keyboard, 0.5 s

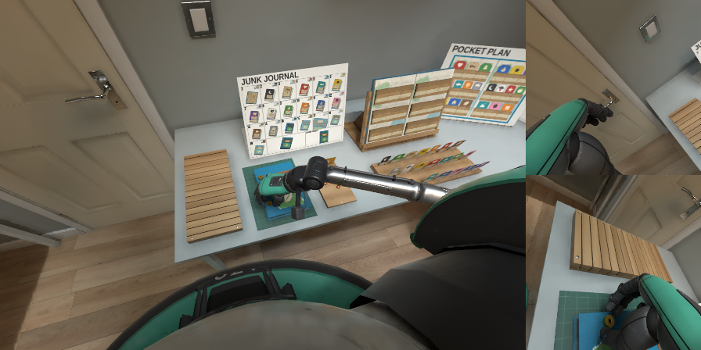R 25 559 269, 1 100 0, -96 1 29, 22, tips 15 28 125, 23 65 125, 6 66 125, -10 40 66, -22 39 59. L -363 72 242, 0 100 0, 25 0 -97, 96, tips 15 12 123, 21 -106 124, 4 -106 125, -13 -107 122, -28 -104 102. Base. Head -14 54. Camera 579, 1 83 56, 100 -1 0

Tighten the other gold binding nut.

R> d1 w2 q54
